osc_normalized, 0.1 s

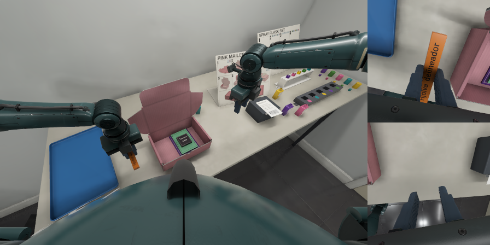R 521 -228 202, 9 -14 -99, 64 -75 16, 34. L 355 194 126, -1 0 -100, 51 -86 -1, 19. Base. Head 0 50. Camera 106 0 599, 64 0 -77, 0 -100 0

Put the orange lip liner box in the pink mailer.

[0.000, 0.000, 0.000, 0.000, 0.000, 0.000, 0.38, 0.078, -0.134, -0.019, -0.010, 0.001, -0.016, 0.76, 0.000, 0.000, 0.000, 0.000, 0.000]
